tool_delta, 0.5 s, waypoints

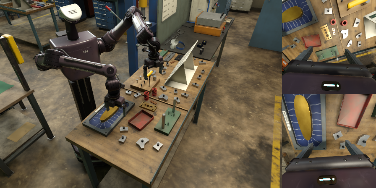R -167 821 835, 0 100 0, 91 0 -41, 110. L 67 676 1023, 0 100 0, 82 0 57, 110. Base. Camera 1826, -1 63 77, 100 2 0

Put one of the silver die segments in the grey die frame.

R496548517499499531500 L500500500500500500500 B500500500
